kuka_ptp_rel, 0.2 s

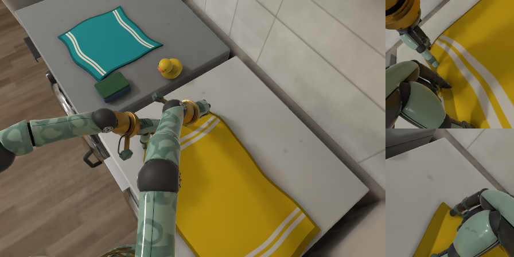R joints 105 -9 -5 49 -35 -35 82, 572 -191 14, 7 6 -100, 70 -72 1, 48, tips 13 -1 105, 13 81 105, 5 37 62. L joints 93 0 67 58 107 33 -168, 473 -88 15, -10 -11 -99, -70 72 -1, 34, tips 14 -6 105, 13 -68 106, 5 -37 58. Torso joints 658. Camera 191 -200 710, 44 2 -90, 15 -99 6

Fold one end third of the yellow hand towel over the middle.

R: PTP_REL {A1 1.10, A2 -0.98, A3 -0.47, A4 2.48, A5 -0.06, A6 1.04, A7 1.39}
R: GRIP(42.9)
R: SET_thumb({thumb_x 0.0, thumb_y 1.6, thumb_z 0.1})
R: SET_index({index_x 0.0, index_y -2.9, index_z -0.3})
L: PTP_REL {A1 -0.87, A2 -1.33, A3 1.07, A4 -3.02, A5 0.89, A6 1.13, A7 -2.10}
L: GRIP(0.0)
L: SET_thumb({thumb_x 2.1, thumb_y -16.6, thumb_z -7.7})
L: SET_index({index_x 2.3, index_y 16.1, index_z -8.1})
L: SET_middle({middle_x 0.0, middle_y 0.1, middle_z -1.6})
